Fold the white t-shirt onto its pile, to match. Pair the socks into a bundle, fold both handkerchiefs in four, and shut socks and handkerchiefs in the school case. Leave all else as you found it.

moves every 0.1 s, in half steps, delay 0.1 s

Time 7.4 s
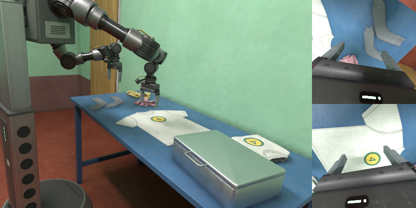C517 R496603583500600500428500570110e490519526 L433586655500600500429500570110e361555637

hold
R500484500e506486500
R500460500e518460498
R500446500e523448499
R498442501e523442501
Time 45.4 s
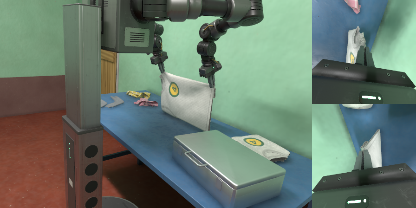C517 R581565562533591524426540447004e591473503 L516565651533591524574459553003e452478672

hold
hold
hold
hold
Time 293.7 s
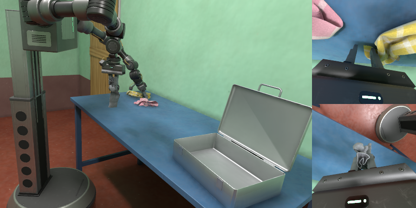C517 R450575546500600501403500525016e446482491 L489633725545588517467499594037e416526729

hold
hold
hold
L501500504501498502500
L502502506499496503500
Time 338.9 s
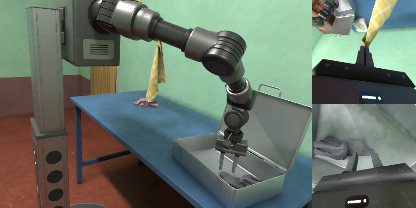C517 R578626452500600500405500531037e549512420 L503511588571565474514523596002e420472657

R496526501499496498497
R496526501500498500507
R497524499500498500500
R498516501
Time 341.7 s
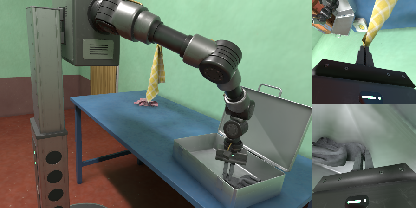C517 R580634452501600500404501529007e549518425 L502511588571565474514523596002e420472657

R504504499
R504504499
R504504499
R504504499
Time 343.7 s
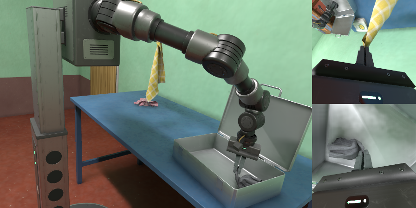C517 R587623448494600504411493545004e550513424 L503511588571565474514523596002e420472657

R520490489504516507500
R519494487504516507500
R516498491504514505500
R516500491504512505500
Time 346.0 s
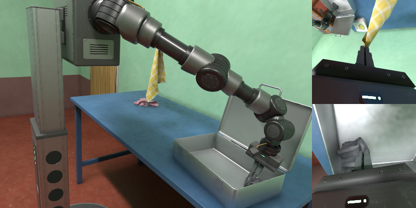C517 R599624441483597518431476568004e550529447 L503511588571565474514523596002e420472657

R504500492497504497500e503490491
R506502492495504497500e505484484
R506500494494504496500e506484485
R504500494496502495500
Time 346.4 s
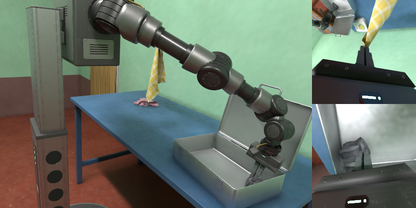C517 R600624440485598515432479570004e551527446 L503511588571565474514523596002e420472657

R504498494496502495514
R503500495495502497503
R503498495495500497507
R503498497497500497500
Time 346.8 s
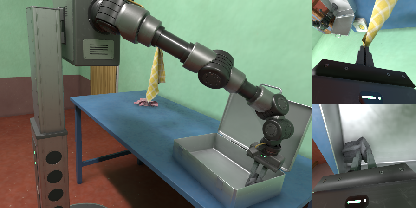C517 R601624439489599512433483572009e551526444 L503511588571565474514523596002e420472657

R503498495497500497511
R501498497497500497500
R503498497495500497500
R504496494495500497500
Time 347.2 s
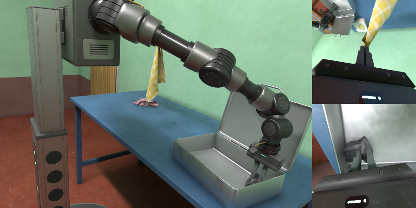C517 R602624438491599509432487572017e552524442 L503511588571565474514523596002e420472657

R504498494497500497497
R505498490496500495500
R507498489496500495500
R507498489496500495500
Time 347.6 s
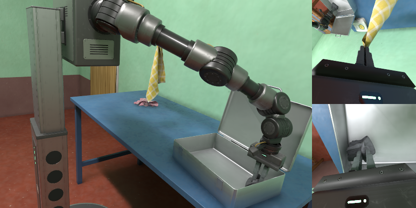C517 R603624436494600507432491573014e552523440 L503511588571565474514523596002e420472657

R507498489494500496500
R506496492494500496500
R503494497497500497500
R501490497497500497505
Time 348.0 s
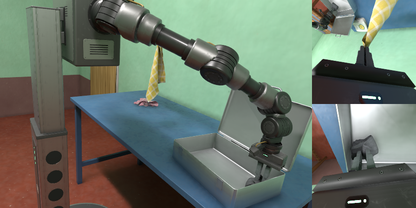C517 R604623435497600503432496573014e552522438 L503511588571565474514523596002e420472657

R499484498
R497474499497498499500
R496466499497498499503
R494462502497498499500
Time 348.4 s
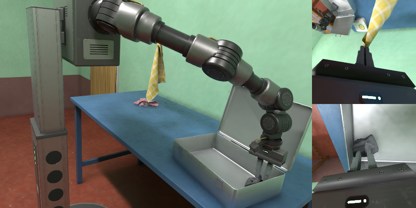C517 R604619434499600501431498572022e552517433 L503511588571565474514523596002e420472657

R494460502499498498503
R494462500499496498500
R494466500500496500503
R491470503500496500500
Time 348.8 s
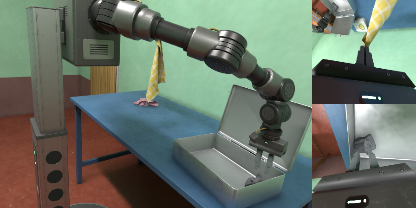C517 R603611435500600500429500571028e551510424 L503511588571565474514523596002e420472657

R488474508500494500500
R485476511500492500500
R480478517501490502505
R476478523501488502500
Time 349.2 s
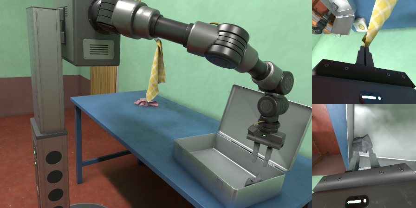C517 R599605437500600500425500566033e549505418 L503511588571565474514523596002e420472657

R471480526500486500500
R469482527500486500500
R469484527500486500500
R480490517
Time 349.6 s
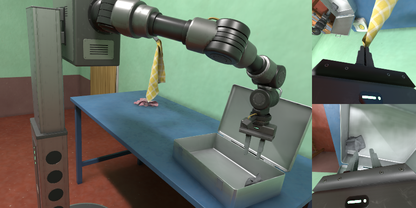C517 R594601442500600500419500559033e548503415 L503511588571565474514523596002e420472657

R492498507501496502505
hold
R500500500500500500500
R500500500500500500497
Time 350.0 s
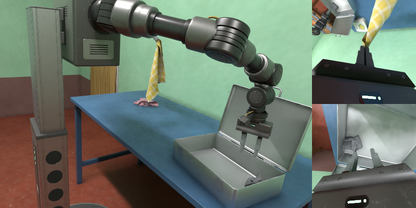C517 R592600444499600500418499557038e548502414 L503511588571565474514523596002e420472657

R500500500500500500500
hold
hold
R489484510503494501500e497484492
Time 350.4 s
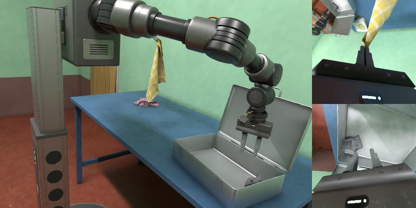C517 R592600444500600500418500557035e548502414 L503511588571565474514523596002e420472657

R475468519503486501500
R468458525503482503500
R468460525505482503504
R469462527505482503500
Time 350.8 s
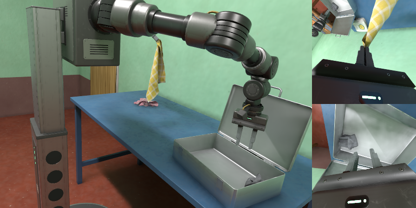C517 R587594448498600502413497548035e547499411 L503511588571565474514523596002e420472657

R467464528505484503500
R468466530506484504500
R468468532506484504500
R469472533508484504500
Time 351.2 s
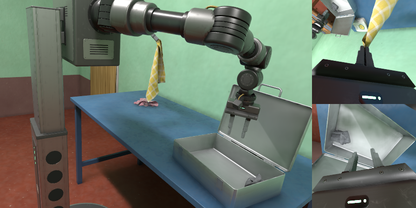C517 R580586454496600506407494537039e545496408 L503511588571565474514523596002e420472657

R467474534508484504500
R470478537508482504504
R471482539507482502500
R469486542507484502500
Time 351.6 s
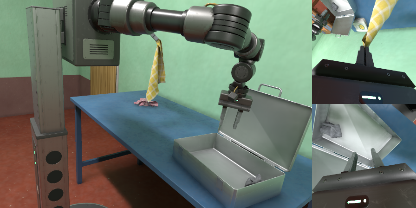C517 R574581461493599510404490525043e545494408 L503511588571565474514523596002e420472657

R469486542509484503497
R469488542509484503500
R469488542509484503500e508494510
R469490546509484503500e503494509
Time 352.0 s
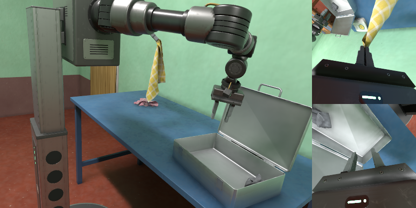C517 R567578470490598515402488512040e546494409 L503511588571565474514523596002e420472657

R467490547511486503500e508498510
R467490547511486501500
R468488549513484500500
R466490549513484502500
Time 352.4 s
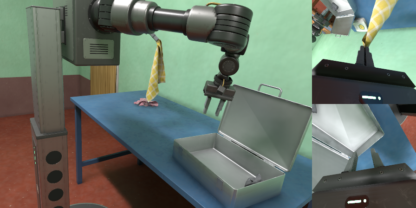C517 R560576482487597522401486499040e547494411 L503511588571565474514523596002e420472657

R466492549513486502500
R466492551513486500500
R465490554513484500500
R464492552513486500500
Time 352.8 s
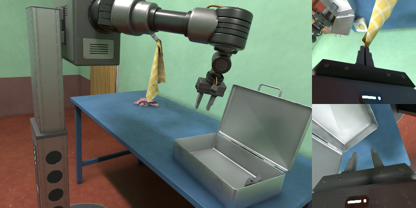C517 R552574493483594529402487486040e549495415 L503511588571565474514523596002e420472657

R463492554515486501500
R463492554515486501500e508504516
R464492556516486499500e508506518
R462494559516486499500e509508522
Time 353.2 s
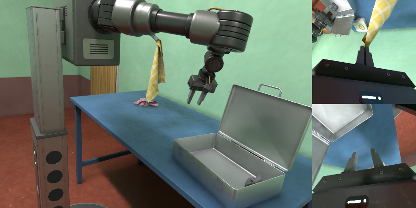C517 R545573503480591536404488476040e550496418 L503511588571565474514523596002e420472657

R463494561516488499500
R463494561516488499500
R463494561518488498500
R461496561518488498500
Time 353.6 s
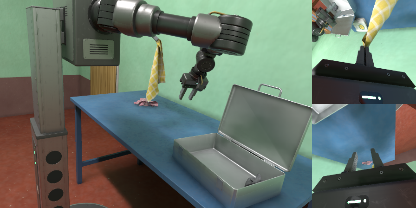C517 R538572516477586545406493466040e552499423 L503511588571565474514523596002e420472657

R462496563518488498500
R461496566518488498500
R461496566518488498500
R461496568520488498500e507522540
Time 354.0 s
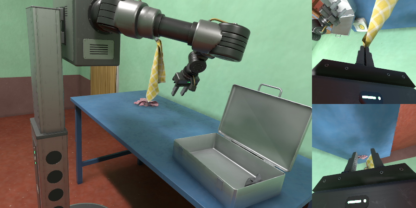C517 R529571529474580554410499457040e554504431 L503511588571565474514523596002e420472657

R462498569520490498500
R462498569520490498500
R462498565518492498500
R476498542512494498500
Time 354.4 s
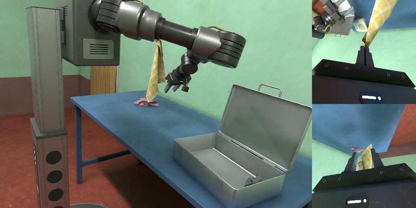C517 R521570544470572563414508450040e556509440 L503511588571565474514523596002e420472657

R490500516
R500500500502500499500
hold
hold
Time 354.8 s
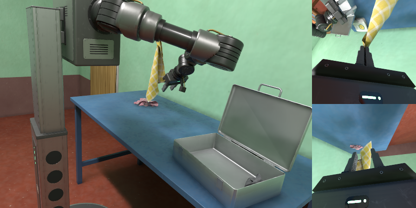C517 R519570548470570565414510449040e555512443 L503511588571565474514523596002e420472657

R501502502 L498504501504504501500
R499508504498500501503 L497512503509512503500
R499514504 L497518503513516506500
R499516504498500501500 L497520503515518506500
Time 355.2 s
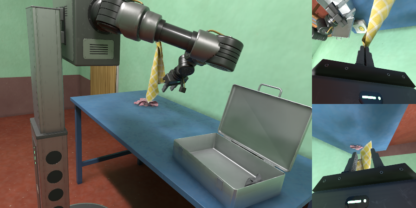C517 R519571548470570564414509449040e555513444 L502513588569567473519519596002e420472657

R501516504498500501495 L496518501515518506500
R499514504498498501494 L496518501515518506500
R499514504 L496518501515518506500
R501514504498500501500 L496520501515518506500
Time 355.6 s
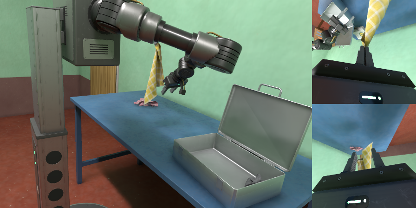C517 R519575549469571563415508448043e555514446 L502517589562573472531510594002e422473657

R501514504 L494520502513518506500
R499514504498500501500 L494518502512518504500
R499514504498500501500 L497518503512520504500
R499514504498500501500 L497518503512520504500
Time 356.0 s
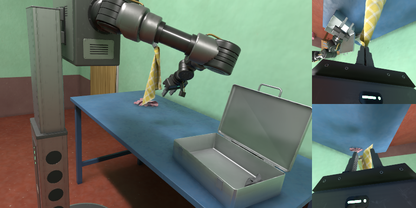C517 R519578550468572562415507448037e555516447 L501521589555578471544502590002e424474656

R499514504498500501500 L496518501512520504500
R499514504498498501497 L496518501512520504500
R501514504498498501507 L496518501510520505500
R499514504498500501500 L495518504510520505500
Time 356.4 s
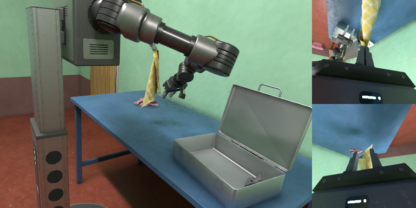C517 R519581551467572561415506448034e555518449 L500525589548582470557497582002e426474655

R499514504498500501500e501500510 L495518504510520505500
R499514504498500501500 L494518502510520505500
R501514504498500501500 L496518501508522506500
R499516503498500501497 L496520501508522506500
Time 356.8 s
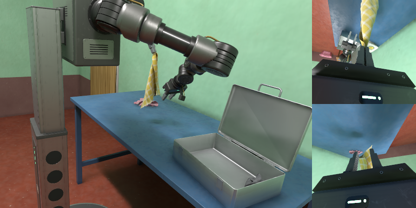C517 R519584552467573560415505447034e555518451 L499529590540586469569494572002e428475655

R501514504498500501507 L497520503508522504500
R501514504498498501500 L497518503508522504500
R499514504498498501500 L497518503506522504500
R499514504498500501500 L494518502506522504500e511496494
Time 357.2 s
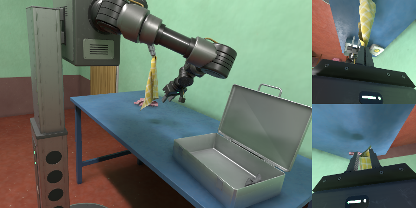C517 R519587553466574559416503447031e554520453 L498533591532589468580493559002e431476654

R499510504 L496514501505516503500
hold
hold
hold
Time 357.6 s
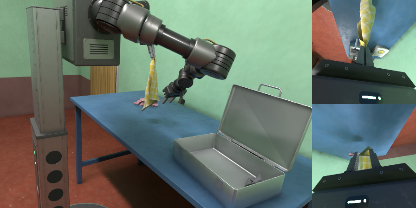C517 R519589554466574558415503447031e554521455 L498535591527590467585493551002e432475653

hold
hold
hold
hold
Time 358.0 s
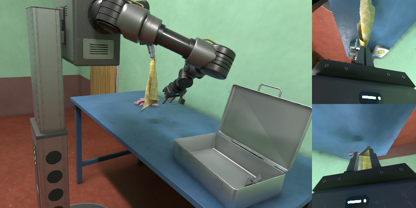C517 R519589554466574558415503447031e554521454 L498535591527590467585493551002e432475653

hold
hold
hold
hold
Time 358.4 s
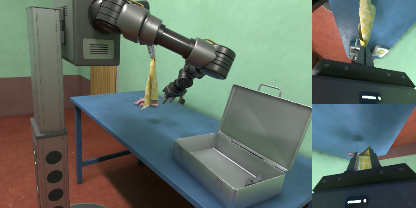C517 R519589554466574558415503447031e554521454 L498535591528590467585493552002e432475653

hold
hold
hold
hold
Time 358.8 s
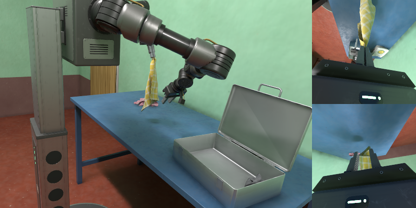C517 R519589554466574558415503447031e554521454 L498535591528590467585493552002e432475653

hold
hold
hold
R499498504498502501500 L500500500501490502500
R497498509498504501503 L500500500501482504500
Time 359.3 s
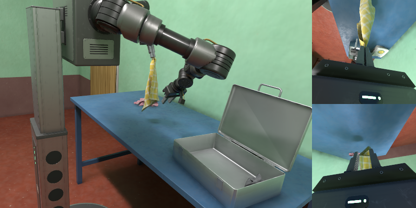C517 R519589554466574558415503447031e554521454 L498535591528591468585493552002e432475653

R496498512498506501500 L499500498503478503500
R497498511498506501495 L497500499503476503500e504478494
R497496511 L500498500503476501500e502470493
R497496511500504500500 L500498500501476502500
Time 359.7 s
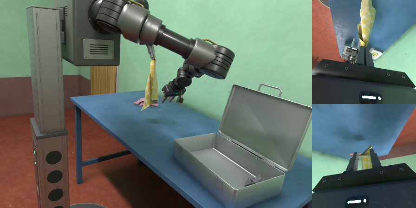C517 R519589556468575558413501450029e554521457 L498535591530592474575494566002e434473652

R496498512500506500500 L500498500501478502500
R496498512498506501500 L498500501501478502500
R496498512497506499500 L500500500502476499500
R497498511497506499500 L500500500502476499500e508484493
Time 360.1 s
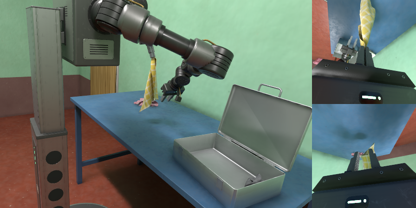C517 R518588559470575559411501453029e554522459 L498535591533592480563494578002e435470651

R495496510500504500503 L500500500500476500500e505472490
R497496509500504500500 L499500498500478500500e504466488
R497498509498506501500 L500500500500478500500
R497498511498506501495 L498498501499476498500
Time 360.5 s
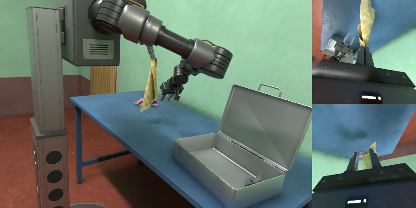C517 R517587562473576559410501457032e554522462 L498535591537592487547493588002e437464648

R496498514500506500500 L498500501499476498500
R496498514500506500500 L500500500499476498500
R495496510498504501500 L500500500501478497500e512476485
R497496509498504501500 L500500500501478497500e511464482
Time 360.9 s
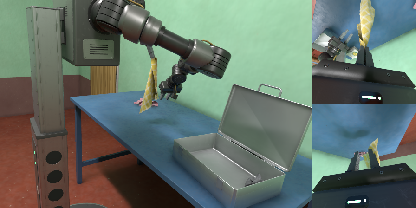C517 R516587564475576560408500461027e553522464 L498535591540592493532493595002e439463647

R497496511500506500500 L499498498499476496500
R497498511500506500500 L499498498499478496500
R496498508500502500503 L500500500499488498500
L501500502500496500500
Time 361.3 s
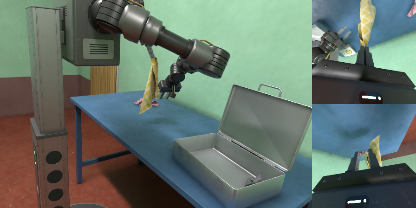C517 R516587566476576560407500464027e553522467 L498535591542591500517493598002e441457643

R500500500500500500497
hold
hold
hold
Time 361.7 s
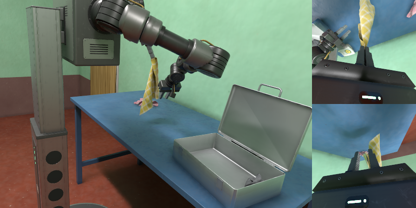C517 R516587566476576560407500464026e553522467 L498535591542591500516493598002e441457643

hold
hold
hold
R498500501
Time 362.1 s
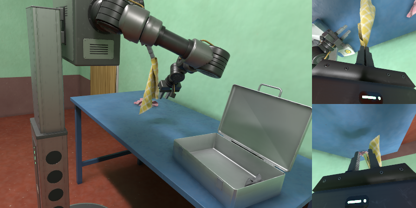C517 R516587566476576560407500464026e553522467 L498535591542591500516493598002e441457643

hold
hold
hold
hold
hold
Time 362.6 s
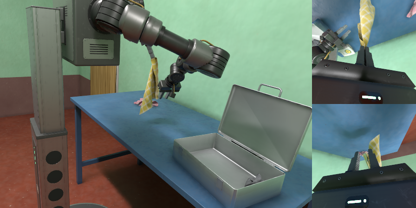C517 R515587566476576560407500464026e553522467 L498535591542591500516493598002e441457643

hold
hold
R496504508507500502500
R494508515512500504500
